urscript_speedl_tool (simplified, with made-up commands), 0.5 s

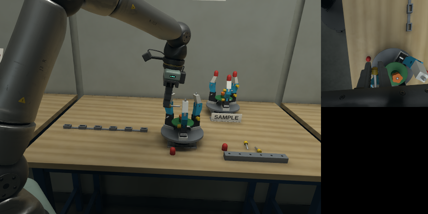R 28 282 753, -12 99 0, 0 0 100, 13. Base. Camera 465, 1 37 93, 100 -3 0

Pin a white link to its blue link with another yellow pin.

speedl(in_tool([-0.006, 0.001, 0.050, 0.00, 0.00, 0.00]), a=5)
rq_move(255)
set_base([0.000, 0.000, 0.000])
